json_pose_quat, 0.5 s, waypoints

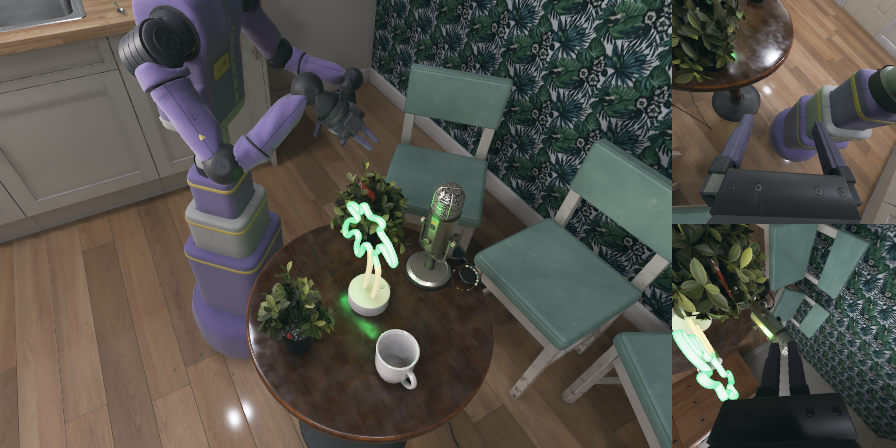R 441 -52 1019, 72 19 -67, 37 72 59, 9. L 289 140 861, -10 -82 -57, -99 2 14, 68. Camera 591 -803 1591, -19 64 -74, 95 30 2
{"right": {"position": [0.441, -0.052, 1.019], "rotation": [0.336, 0.301, 0.864, 0.225], "gripper": 0.009}, "left": {"position": [0.289, 0.140, 0.861], "rotation": [0.374, 0.641, -0.610, 0.278], "gripper": 0.068}}

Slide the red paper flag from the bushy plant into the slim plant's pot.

{"right": {"position": [0.442, -0.052, 1.008]}, "left": {"position": [0.289, 0.139, 0.850]}}
